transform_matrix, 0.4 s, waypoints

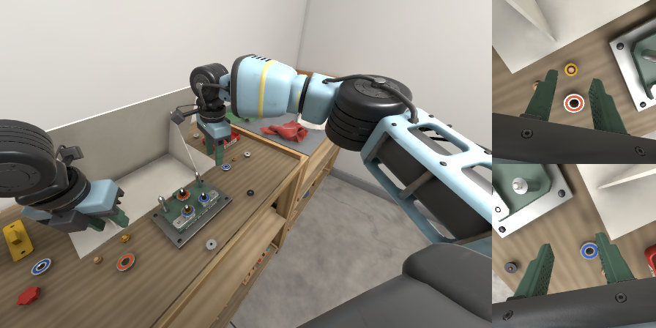R 622 -75 959, -2 9 -100, 96 27 0, 49. L 482 175 952, 16 -3 -99, -16 -99 0, 37. Base. Camera 203 -28 1290, 71 -25 -66, -33 -94 0
right matrix: -0.266 0.964 -0.019 0.622 0.960 0.266 0.086 -0.075 0.088 0.005 -0.996 0.959; gripper: 0.049
left matrix: 0.973 -0.162 0.162 0.482 -0.159 -0.987 -0.026 0.175 0.164 0.000 -0.986 0.952; gripper: 0.037
base: 0.000 0.000 0.000

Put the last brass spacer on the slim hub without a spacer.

right matrix: 0.238 0.970 0.039 0.646 0.958 -0.242 0.154 -0.106 0.158 0.001 -0.987 0.945
left matrix: 0.973 -0.153 0.171 0.486 -0.150 -0.988 -0.028 0.177 0.173 0.001 -0.985 0.940
